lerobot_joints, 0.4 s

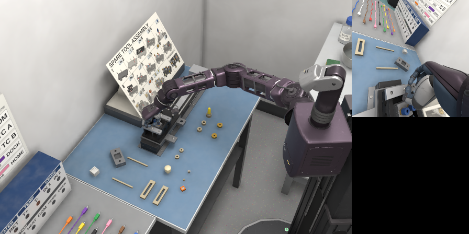R joints 58 54 -61 73 72 -50 1, 598 -318 983, 0 0 -100, 97 26 0, 1, tips 15 27 91, 16 45 92, 6 36 57, -8 34 50, -18 34 45. Torso joints 772. Base. Camera 513 865 2391, -1 -66 -75, -100 4 -2
{"j1.pos": 57.9, "j2.pos": 53.8, "j3.pos": -61.3, "j4.pos": 73.3, "j5.pos": 71.5, "j6.pos": -49.6, "j7.pos": 0.6, "grip.pos": 2, "thumb_x.pos": 15.2, "thumb_y.pos": 27.0, "thumb_z.pos": 90.8, "index_x.pos": 16.4, "index_y.pos": 45.3, "index_z.pos": 91.7, "middle_x.pos": 5.7, "middle_y.pos": 36.4, "middle_z.pos": 57.0, "ring_x.pos": -8.3, "ring_y.pos": 34.4, "ring_z.pos": 50.3, "little_x.pos": -17.7, "little_y.pos": 34.1, "little_z.pos": 45.4, "t1.pos": 772.1, "forward.pos": 0.0, "left.pos": 0.0, "turn_left.pos": 0.0}

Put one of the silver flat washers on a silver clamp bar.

{"j1.pos": 57.5, "j2.pos": 53.7, "j3.pos": -61.3, "j4.pos": 72.8, "j5.pos": 71.7, "j6.pos": -49.2, "j7.pos": 0.1, "grip.pos": 0, "thumb_x.pos": 16.0, "thumb_y.pos": 30.7, "thumb_z.pos": 89.3, "index_x.pos": 16.7, "index_y.pos": 42.7, "index_z.pos": 90.3, "middle_x.pos": 5.7, "middle_y.pos": 36.4, "middle_z.pos": 57.3, "ring_x.pos": -8.4, "ring_y.pos": 34.5, "ring_z.pos": 50.2, "little_x.pos": -17.4, "little_y.pos": 34.1, "little_z.pos": 45.3, "t1.pos": 772.1, "forward.pos": -0.1, "left.pos": 0.0, "turn_left.pos": 0.0}
